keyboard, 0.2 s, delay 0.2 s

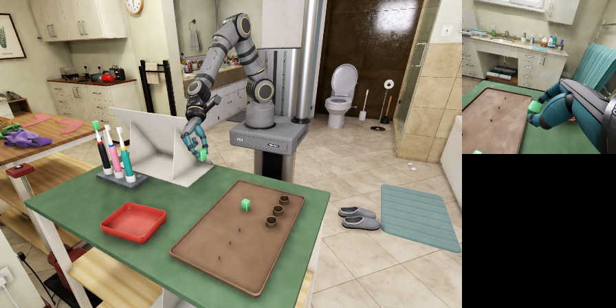R -102 303 649, 41 82 -40, -69 -1 -72, 9, tips 13 24 104, 13 53 105, 6 37 53. Base. Camera 507, -2 43 90, 100 4 0

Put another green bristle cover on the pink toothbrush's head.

> a36 r27 w10 e8 x9
